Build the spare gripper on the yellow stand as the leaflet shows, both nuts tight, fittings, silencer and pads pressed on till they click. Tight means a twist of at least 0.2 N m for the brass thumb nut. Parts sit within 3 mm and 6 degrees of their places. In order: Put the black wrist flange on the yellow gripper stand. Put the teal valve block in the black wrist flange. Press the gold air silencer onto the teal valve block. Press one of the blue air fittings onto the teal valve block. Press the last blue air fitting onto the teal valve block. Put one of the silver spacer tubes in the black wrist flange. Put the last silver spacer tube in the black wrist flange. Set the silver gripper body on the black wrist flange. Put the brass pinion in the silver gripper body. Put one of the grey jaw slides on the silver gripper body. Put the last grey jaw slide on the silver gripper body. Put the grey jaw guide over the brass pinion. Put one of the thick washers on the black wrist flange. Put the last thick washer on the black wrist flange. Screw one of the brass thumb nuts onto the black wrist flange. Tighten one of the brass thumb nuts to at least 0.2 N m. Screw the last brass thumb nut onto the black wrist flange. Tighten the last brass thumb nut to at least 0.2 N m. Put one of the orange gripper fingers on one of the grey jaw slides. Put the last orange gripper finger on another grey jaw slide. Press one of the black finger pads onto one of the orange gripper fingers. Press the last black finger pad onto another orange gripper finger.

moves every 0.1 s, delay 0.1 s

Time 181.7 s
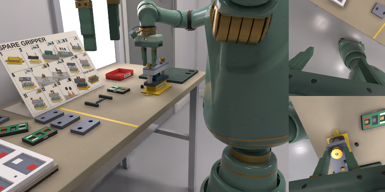C521 R501573528500600500407500536034e553530577 L477524383500600500526500596110e529461333

R500499500500443500500
R500499500499443500500
R501499500499444500500
R501499500500444501500
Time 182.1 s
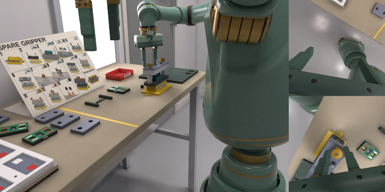C521 R501573528500600500408500461034e553526578 L477524383500600500526500596110e529461333

R500500500500443501500
R500500500500443500500
R500500500500443500500
R501500500500443500500
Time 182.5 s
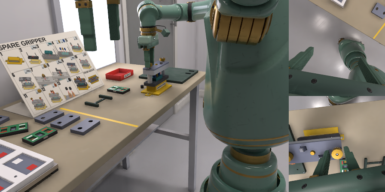C521 R501573528500600500481500402034e553521579 L477524383500600500526500596110e529461333

R501499500500443500500
R501499500500444500500
R500499500500444500500
R500500499500443500500
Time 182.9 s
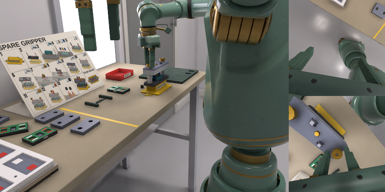C521 R501573528500600500563500422034e553518579 L477524383500600500526500596110e529461333

R500500499500443500500
R500499500500443500500
R500499500500443500500
R500499500500443500500
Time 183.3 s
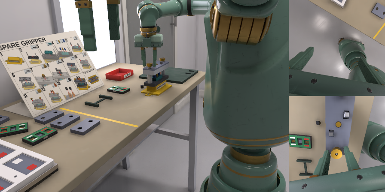C521 R501573528500600500600500499034e553514579 L477524383500600500526500596110e529461333

R501499500500444500500
R500499500500443500500
R500500500500443499500
R500500500500443499500
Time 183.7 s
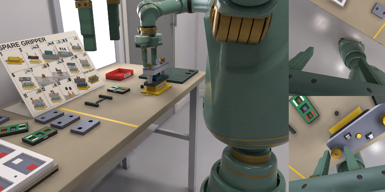C521 R501573528500600500573500568034e553512579 L477524383500600500526500596110e529461333

R501500501500444500500
R501500500500458500500
R501500500500482500500
R500499500
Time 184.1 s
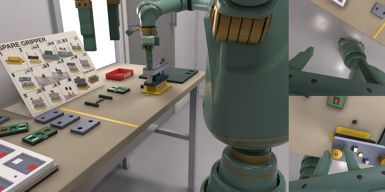C521 R501573528500600500501500600034e552509579 L477524383500600500526500596110e529461333

R500499500500500500500
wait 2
R500499500
R499498500500500500482
hold
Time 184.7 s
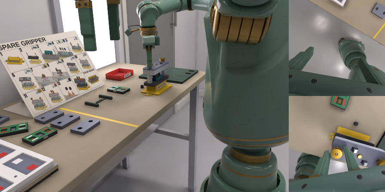C521 R501573528500600500501500600032e552509579 L477524383500600500526500596110e529461333

hold
hold
hold
R501499500500515500490
R501499500500539500500
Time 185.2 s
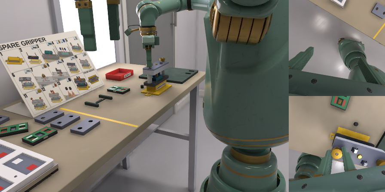C521 R501573528500600500504500600024e552510579 L477524383500600500526500596110e529461333

R501499500500553500500
R500500500500556500500
R501499500500557500500
R501499500500557500500e499504499
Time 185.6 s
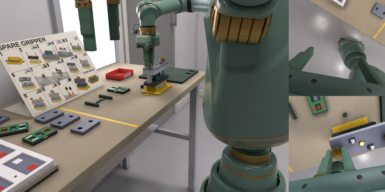C521 R501573528500600500574500568024e553513579 L477524383500600500526500596110e529461333

R501499500500557500500
R501499499500557500500
R501499499500557500500
R501499500500557500500
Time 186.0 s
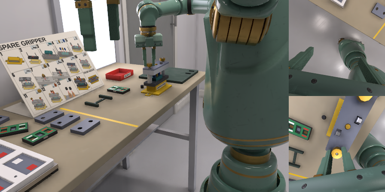C521 R501573528500600500599500487024e553516579 L477524383500600500526500596110e529461333

R501499500500557500500
R500499500500557500500
R500499500500557500500
R500499499500557500500
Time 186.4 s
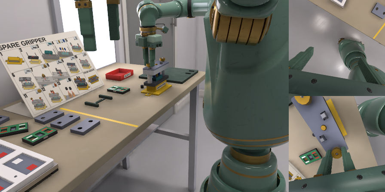C521 R501573528500600500563500422024e553518579 L477524383500600500526500596110e529461333

R501500499500557500500
R501500499500557500500
R501500499500556500500
R501500500500556500500
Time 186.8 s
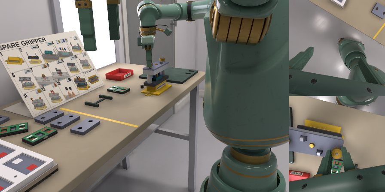C521 R501573528500600500470500405024e553523578 L477524383500600500526500596110e529461333

R501500500500557500500
R501500499500557500500
R501499499500557500500
R501499499500557500500
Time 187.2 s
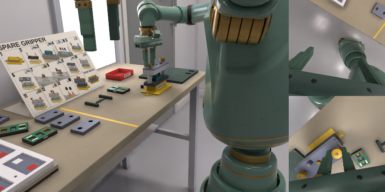C521 R501573528500600500408500461024e553528578 L477524383500600500526500596110e529461333

R501499500500557500500
R501500500500557500500
R501500500500557500500
R501500500500557500500
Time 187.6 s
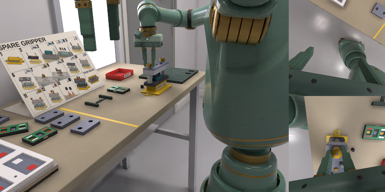C521 R501573528500600500411500546024e553533576 L477524383500600500526500596110e529461333

R500500500500557500500
R500500500500556501500
R500500500500541501500
R500500500500518500500
